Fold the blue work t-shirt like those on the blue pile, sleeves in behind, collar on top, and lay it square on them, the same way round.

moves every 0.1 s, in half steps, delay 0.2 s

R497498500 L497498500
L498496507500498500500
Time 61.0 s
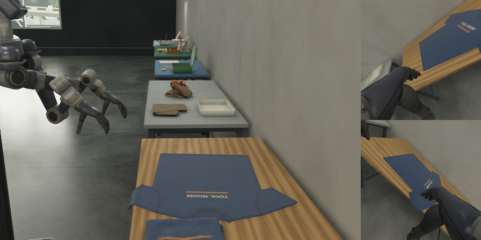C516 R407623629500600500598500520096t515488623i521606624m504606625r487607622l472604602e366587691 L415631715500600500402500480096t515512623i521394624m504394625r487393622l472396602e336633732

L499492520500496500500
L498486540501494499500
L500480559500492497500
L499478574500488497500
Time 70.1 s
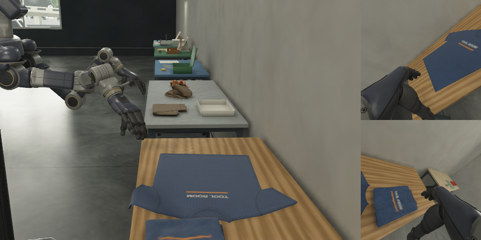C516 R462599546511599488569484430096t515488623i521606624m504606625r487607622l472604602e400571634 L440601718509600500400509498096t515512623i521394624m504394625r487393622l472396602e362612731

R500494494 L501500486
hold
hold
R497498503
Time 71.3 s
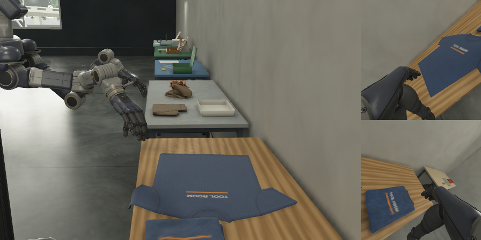C516 R464597541511599487566483427096t515488623i521606624m504606625r487607622l472604602e400570630 L442602710509600500401509505096t515512623i521394624m504394625r487393622l472396602e362611728

B501499500
B506498499
B512496497
L501500501 B518493496
R504502502500500500500 B524491495
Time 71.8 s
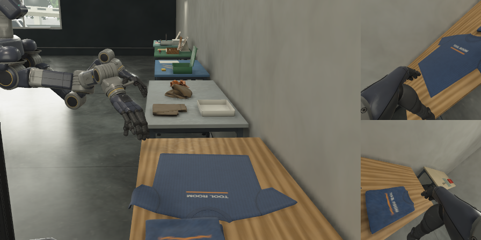C516 R465597540511598487566483427096t515488623i521606624m504606625r487607622l472604602e401570629 L443602709509600500401509506096t515512623i521394624m504394625r487393622l472396602e363611728

B530489494
B535487493
B539485492
R496498501 B543483491
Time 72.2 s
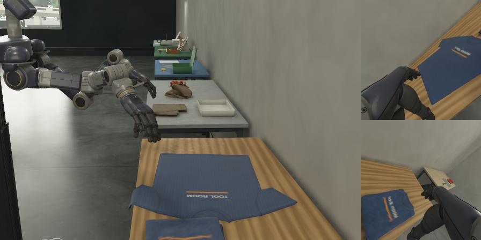C516 R475597536511598487564483425096t515488623i521606624m504606625r487607622l472604602e411570626 L456602705509600500401509507096t515512623i521394624m504394625r487393622l472396602e375611726

B547482491
B550481490
B552481489
B553480489
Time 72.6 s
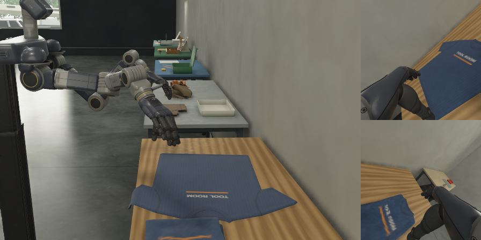C516 R491597527511598487562483424096t515488623i521606624m504606625r487607622l472604602e429570620 L477602697509600500401509510096t515512623i521394624m504394625r487393622l472396602e396611720

B554479489
B554479489
B553480490
B551481490
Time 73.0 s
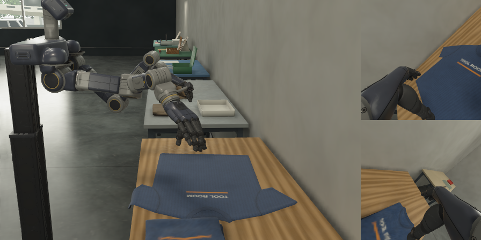C516 R511597517510599486560483422096t515488623i521606624m504606625r487607622l472604602e451570611 L502602687509600499401509513096t515512623i521394624m504394625r487393622l472396602e421611713

B548482490
B545483490
B542484491
B538485492
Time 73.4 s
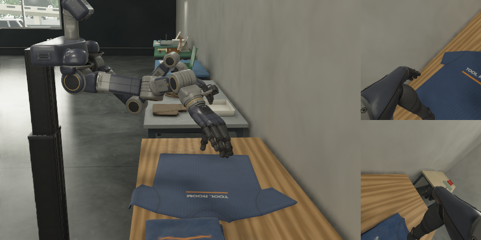C516 R529598506510599486557483420096t515488623i521606624m504606625r487607622l472604602e473570603 L525602677509600499402509516096t515512623i521394624m504394625r487393622l472396602e446611705

B534487494
B528490495
R496496504 B522492495
B516494496
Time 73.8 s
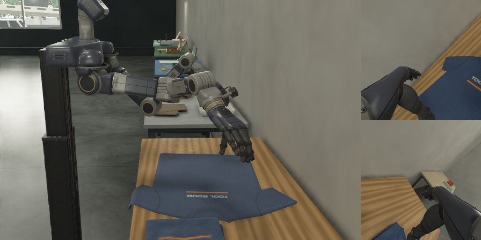C516 R542598498510599486555483419096t515488623i521606624m504606625r487607622l472604602e489570595 L542602668509600499402509518096t515512623i521394624m504394625r487393622l472396602e464611698

B510496498
hold
hold
hold
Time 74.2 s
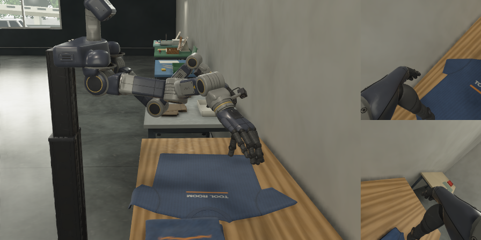C516 R547597495509599486555483418096t515488623i521606624m504606625r487607622l472604602e496570592 L548602665509600499402509519096t515512623i521394624m504394625r487393622l472396602e472611695

hold
hold
hold
hold
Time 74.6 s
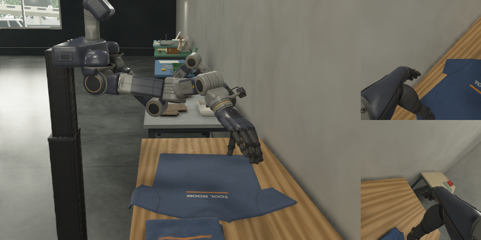C516 R546597495510598486555483418096t515488623i521606624m504606625r487607622l472604602e496570592 L548602666509600499402509519096t515512623i521394624m504394625r487393622l472396602e472611695

hold
hold
hold
R497498503
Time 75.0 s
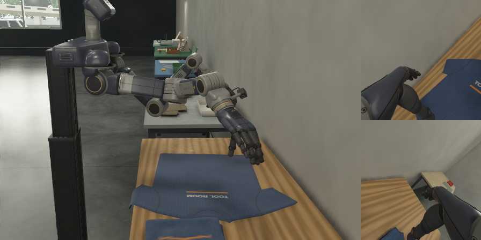C516 R546597495509599486555483418096t515488623i521606624m504606625r487607622l472604602e496570592 L548602665509600499402509519096t515512623i521394624m504394625r487393622l472396602e472611695

R499508501e500512497 L499510501e501508499
R497524503e500528497 L499526501e501524499
R497540503e499542499 L497540503e500538500
R497548503e499546499 L497546503e499544501
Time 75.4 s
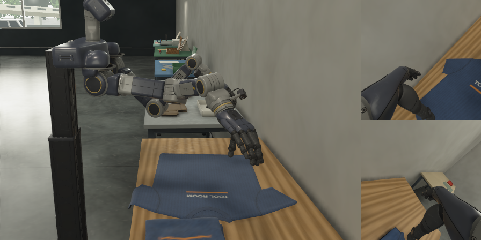C516 R546599495510598486555483418096t515488623i521606624m504606625r487607622l472604602e496571592 L548604665509600499402509519096t515512623i521394624m504394625r487393622l472396602e472612695

R497548503e499546499 L497548503e497546503
R497540503e499544499 L497542503e500542500
R497528503e500536497 L497530503e507534499
Re499520496 Le507518499
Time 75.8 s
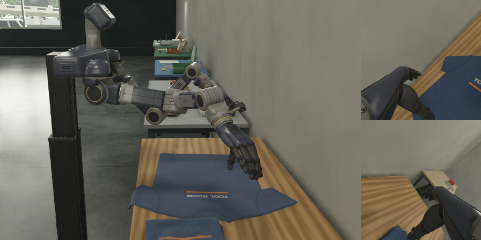C516 R546610495509599486555483418096t515488623i521606624m504606625r487607622l472604602e496581592 L548614666509600499402509519096t515512623i521394624m504394625r487393622l472396602e472622695

hold
hold
hold
hold
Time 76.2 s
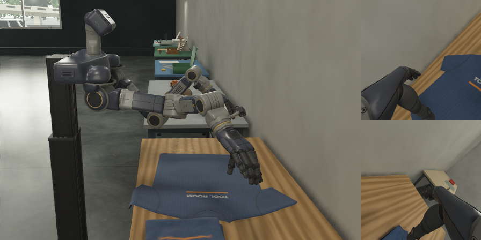C516 R547612495509599486555483418096t515488623i521606624m504606625r487607622l472604602e496585592 L548617666509600499402509519096t515512623i521394624m504394625r487393622l472396602e473626695

R501504513500496500500t500501500i500499500r500499500 L501506510t500499500i500501500r500501500
R503512527501492501500i500499500r500498500l500499501 L505512520500498500500i500501500r500502500l500501501
R506520546501490501500t500507502i500496501m500496500 L509520535t500493502i500504501m500504500
R509526561501486501500t500502501i500498501r500497500l500498501 L512526543500496503500t500498501i500502501r500503500l500502501
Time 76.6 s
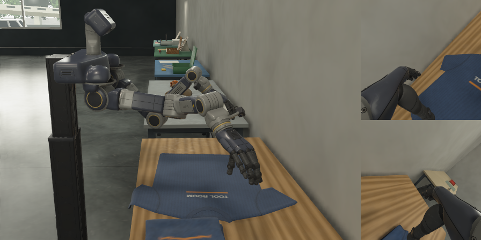C516 R547613497510599486556483419096t515489623i521605624m504606625r487606622l472604602e496586593 L548618667509600499402509519096t515511623i521395624m504394625r487394622l472396602e472626696

R510530569501482501500 L514530549
R512534570503478503500t500501500i500497500m500497500r500497500e500514545 L516530550500496503500t500499500i500503500m500503500r500504500
R512534570503478503500t500505501i500496501m500499500l500498501e499510547 L516532550500494503500t500495501i500504501m500501500l500502501
R513534572503478503500t500503500i500498500m500497500r500497500l500501500 L516532550500494503500t500497500i500502500m500503500r500503500l500499500
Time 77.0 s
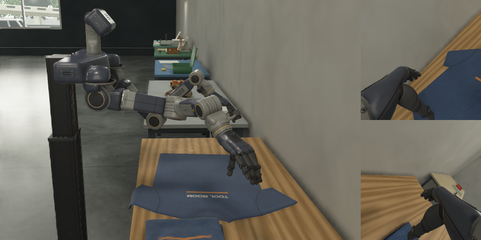C516 R549619510510599488566485426096t515491624i521602625m504602625r488603622l472602603e496590602 L552624676507600499402507517096t515509624i521398625m504398625r488397622l472398603e471629699

R513536574503478503500t500504501i500498500m500498500r500497500l500497502 L517534555501494501500t500496501i500502500m500502500r500502500l500503502
R513536574503478503500t500512502i500494501m500496500r500496500l500496502 L520534555501496501500t500488502i500506501m500504500r500504500l500504502
R513536574501478504500t500501500i500497500m500496500r500497500l500498501 L518534556500496503500t500499500i500503500m500504500l500502501
R514536576503478503500i500497499m500495500r500496500l500498501e491514541 L517534555500494503500i500503499m500505500r500504500l500502501
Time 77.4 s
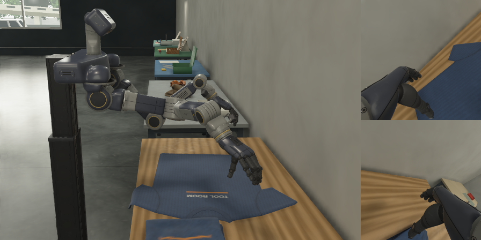C516 R553628525509599491577487438087t515496625i521598626m504599625r488599622l472600604e496593612 L556631687505600500401505513087t515504625i521402626m504401625r488401622l472400604e470631703

R513538577504478504500t500495498i500499499 L516536553501494501500t500505498i500501499
R513536574503478503500t500501499i500497499m500496500r500496500 L517536555500494500500t500499499i500503499m500504500r500504500
R513540572503478503500i500498500l501497501 L518536553499496501500i500502500l501503501
R512542570503478503500t500504500i500497500m500496500r500496500 L517538552500496503500t500496500i500503500m500504500r500504500
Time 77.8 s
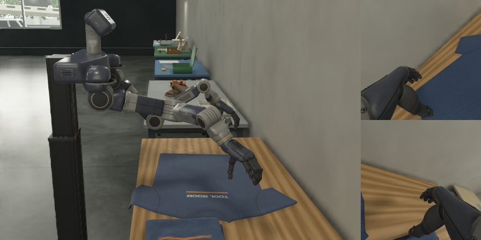C516 R556636542507600494587491452081t515497625i521594625m504594625r488595622l472598606e493597621 L560639699503600500400503509081t515503625i521406625m504406625r488405622l472402606e469632708

R512546567503478503500t500505500e487516525 L516540550501494501500t500495500
R512548564503478503500t500506500i500495500r500496500l500495502 L514544549501494501500t500494500i500505500r500504500l500505502
R511552560503478503500t500502500i500497500m500497500l500495502 L512548549t500498500i500503500m500503500l500505502
R510556553501480504500t500504500i500497500m500498500r500495500l500493502 L510552544500498500500t500496500i500503500m500502500r500505500l500507502
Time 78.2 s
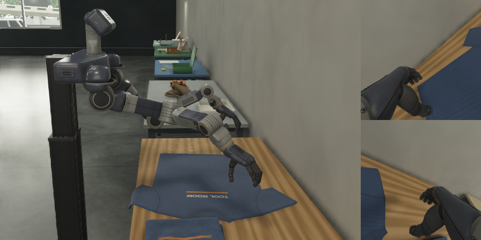C516 R559646557506600497594494467072t515503625i521590625m504590625r488590622l473595607e490602628 L564648710501600500400501505072t515497625i521410625m504410625r488410621l473405607e469632711

R509560549501482504500t500514500i500493500m500495500l500496501 L509556543t500486500i500507500m500505500l500504501
R508564544503484503500t500504500i500495500m500495500r500495500l500495500e487526504 L509560540t500496500i500505500m500505500r500505500l500505500
R506566540501484501500t500503500m500495500e490522501 L508560539t500497500m500505500
R506566537500484503500t500503500i500497500m500498500r500496500l500497500e490522498 L505560536t500497500i500503500m500502500r500504500l500503500
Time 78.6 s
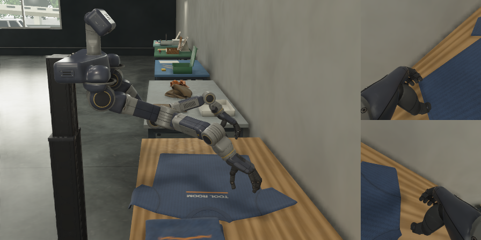C516 R562659568503600499598497481057t515512625i521583625m504586625r488585622l473587609e487608631 L567660720500600500400500504057t515488625i521417625m504414625r488415621l473413609e468633715

R504564534500486503500t500502500i500498500m500497500 L505560536t500498500i500502500m500503500
R503560530501488501500t500504500i500497500m500498500r500498500l500498500 L505556533t500496500i500503500m500502500r500502500l500502500
R503548524501492501500t501511498i500493499m500495499 L504540526t500489498i500507499m500505499
R501532516500494500500t500501500i500499500m500499500 L502526514t500498500i500501500m500501500
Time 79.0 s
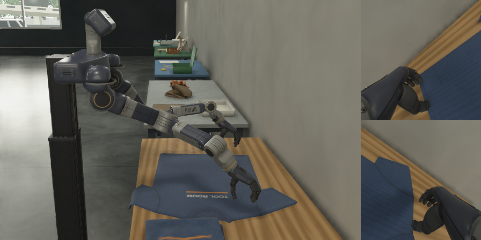C516 R563673576501600499600499492052t515514625i521580625m504582625r488581622l473583609e484613631 L569674728500600500400500504052t515486625i521420625m504418625r488419621l473417609e467634718

R501512507500496500500t500497500m500499500 L498512507t500503500m500501500
R499502501
L497498500
hold
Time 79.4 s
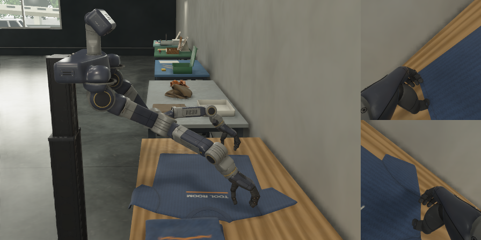C516 R564679579500600500600500496048t515516624i521578625m504580625r488581622l473582609e483616630 L570679731500600500400500504047t515483624i521421625m504421625r488420622l473418609e468633719

R497500500 Lt500501500
R497502500 L499502499
R499506501 L499506499
R497512503 L497512497
R497518503 L497516497
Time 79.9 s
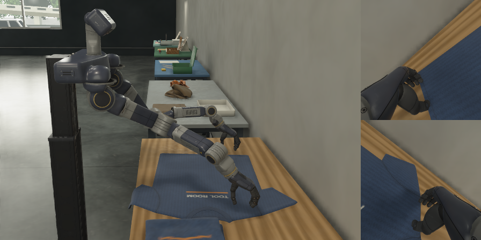C516 R564680579500600500600500496049t515515624i521579625m504579625r488581622l473582609e483616630 L570680731500600500400500504049t515485624i521421625m504421625r488420622l473418609e468633719

R497520503 L497520497
R499520501 L497520497
R499520501e502502493 L497520497
R497518503e500500494 L497518497
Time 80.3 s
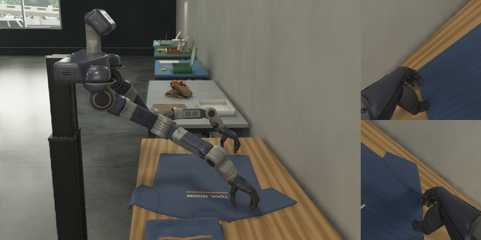C516 R564683580500600500600500496049t515515624i521579625m504579625r488581622l473582609e482618629 L570683730500600500400500504049t515486624i521421625m504421625r488420622l473418609e467633719

R496512501 L499512499
R497508500 L497508500
hold
L496500498
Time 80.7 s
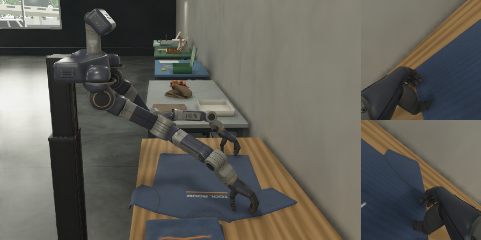C516 R564687580500600500600500496049t515515624i521579625m504579625r488581622l473582609e482619629 L570687730500600500400500504049t515486624i521421625m504421625r488420622l473418609e467633719

R497498500
hold
R499500501
R497502500 L497502500
R497506500 L497506500
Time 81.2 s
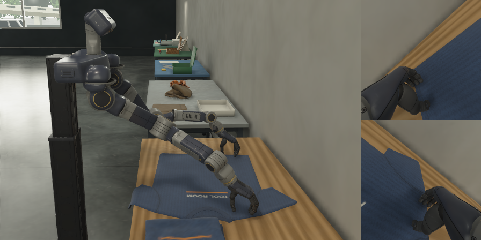C516 R564688580500600500600500496049t515515624i521579625m504579625r488581622l473582609e482619628 L570688729500600500400500504049t515486624i521421625m504421625r488420622l473418609e467633719

hold
hold
hold
R497502500t500499500 L500502500
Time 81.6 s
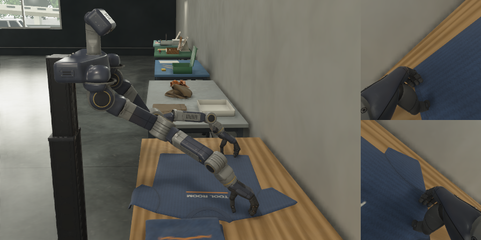C516 R564689580500600500600500496049t515515624i521579625m504579625r488581622l473582609e482619628 L570689729500600500400500504050t515486624i521421625m504421625r488420622l473418609e467633719

R497506500 L499506499
L497504500
hold
Li500499500
